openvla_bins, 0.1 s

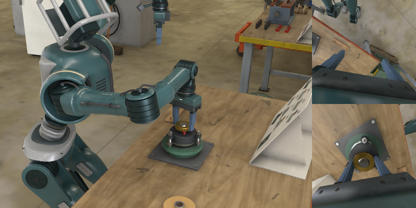R 98 72 1472, -2 90 44, -76 -30 57, 59. L 14 -291 1802, -2 90 44, 4 -44 90, 110. Base. Camera 822, 2 -90 -44

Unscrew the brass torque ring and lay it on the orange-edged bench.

128 128 128 128 128 128 160 128 128 128 128 128 128 255 128 128 128
